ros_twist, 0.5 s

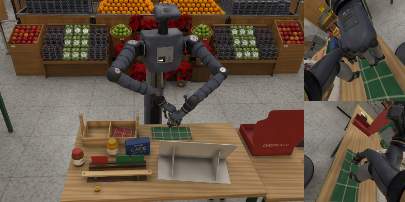R 396 -41 105, 2 1 -100, 40 92 2, 31, tips 15 24 124, 24 69 126, 7 69 125, -10 40 66, -21 39 60. L 485 -40 102, 1 -1 -100, 10 100 -1, 31, tips 15 -24 124, 23 -70 125, 6 -70 125, -10 -41 66, -21 -39 59. Base. Camera 1767 -610 1231, -79 25 -56, 29 96 2

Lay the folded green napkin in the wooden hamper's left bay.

right_twist: {linear: {x: 0.007, y: 0.018, z: 0.005}, angular: {x: -0.02, y: 0.02, z: 0.27}}
right_gripper: {position: 0.030}
right_thumb: {thumb_x: 0.000, thumb_y: 0.000, thumb_z: 0.000}
right_index: {index_x: 0.000, index_y: 0.000, index_z: 0.000}
right_middle: {middle_x: 0.000, middle_y: 0.000, middle_z: 0.000}
right_ring: {ring_x: 0.000, ring_y: 0.000, ring_z: 0.000}
right_little: {little_x: 0.000, little_y: 0.000, little_z: 0.000}
left_twist: {linear: {x: 0.015, y: -0.022, z: 0.005}, angular: {x: 0.03, y: 0.02, z: -0.27}}
left_gripper: {position: 0.031}
left_thumb: {thumb_x: 0.000, thumb_y: 0.000, thumb_z: 0.000}
left_index: {index_x: 0.000, index_y: 0.000, index_z: 0.000}
left_middle: {middle_x: 0.000, middle_y: 0.000, middle_z: 0.000}
left_ring: {ring_x: 0.000, ring_y: 0.000, ring_z: 0.000}
left_little: {little_x: 0.000, little_y: 0.000, little_z: 0.000}
cmd_vel: {linear: {x: 0.000, y: 0.000}, angular: {z: 0.000}}
